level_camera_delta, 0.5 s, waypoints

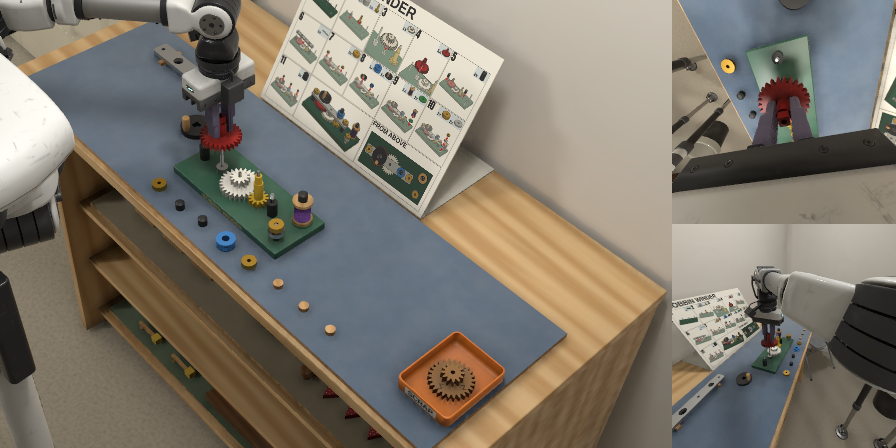R -133 1106 1276, 0 100 0, 73 0 68, 17. Base. Camera 1235, 4 72 69, 100 -5 0

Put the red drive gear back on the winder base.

R500506502500500500495
